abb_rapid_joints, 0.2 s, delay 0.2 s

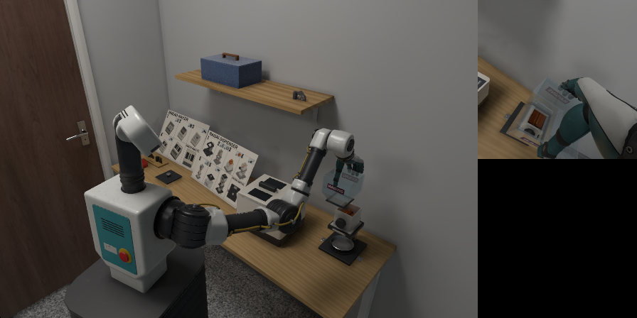R joints 68 30 73 18 -102 1, 605 -479 1133, 2 0 -100, 97 -25 2, 96, tips 16 -17 120, 22 109 122, 5 105 125, -12 104 123, -28 102 103. Torso joints 318. Base. Camera -542 -640 1804, 77 42 -48, 47 -88 0
MoveAbsJ [68.4,29.8,73.4,18.0,-101.5,1.0], vmax, fine, tool0;
g_MoveTo 96.0;
Set_thumb [15.7,-17.4,119.9];
Set_index [21.8,109.0,122.5];
Set_middle [4.6,104.7,125.2];
Set_ring [-11.9,104.4,122.5];
Set_little [-27.7,102.4,103.3];
Set_torso [318.3];
Set_base [0.0,0.0,0.0];

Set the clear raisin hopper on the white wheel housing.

MoveAbsJ [68.5,30.1,73.1,18.2,-101.3,0.9], vmax, fine, tool0;
g_MoveTo 94.5;
Set_thumb [11.0,1.5,123.3];
Set_index [22.0,85.2,128.1];
Set_middle [5.0,96.2,125.7];
Set_ring [-11.3,94.9,124.4];
Set_little [-27.6,100.3,104.8];
